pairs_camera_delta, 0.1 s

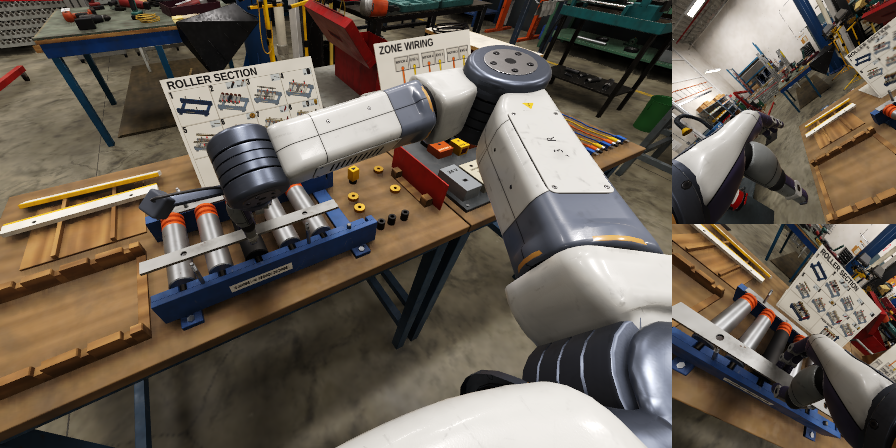R -153 12 509, 0 69 72, -46 -64 61, 20, tips 15 30 124, 24 64 125, 6 64 125, -10 43 56, -22 42 51. L -530 52 183, -19 35 92, 41 88 -25, 96, tips 15 12 123, 21 -106 124, 4 -106 125, -13 -107 122, -28 -104 102. Base. Camera 543, 0 -69 -72

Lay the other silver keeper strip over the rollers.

R: position x=+1 y=+6 z=+7 rotation rx=+0.0 ry=+0.0 rz=+0.3 grip=-14 thumb thumb_x=+1 thumb_y=+9 thumb_z=-2 index index_x=-1 index_y=-4 index_z=-1 middle middle_x=+0 middle_y=-5 middle_z=-2 ring ring_x=+0 ring_y=+0 ring_z=+0 little little_x=+0 little_y=+0 little_z=+0 | L: position x=+0 y=+0 z=+0 | base forward=+0 left=+0 turn_left=+0.0
